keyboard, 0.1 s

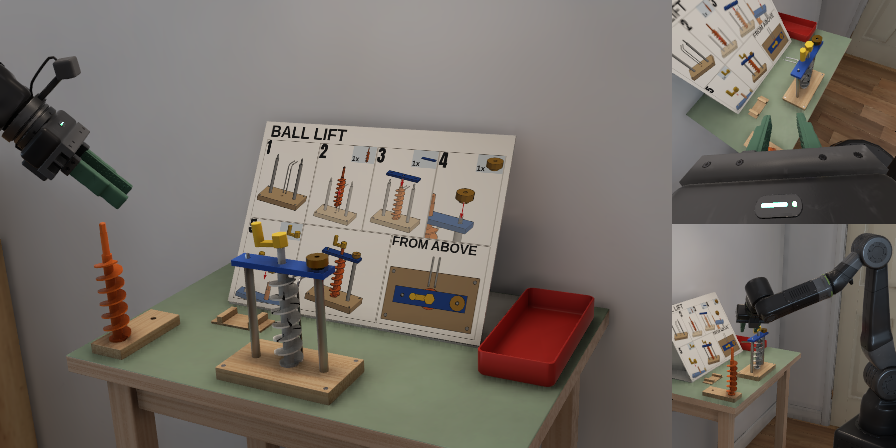R -294 284 1064, 69 72 9, 10 4 -99, 36. Camera 531, -2 31 95, 100 5 0

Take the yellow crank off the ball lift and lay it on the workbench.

> d22 s4 e5
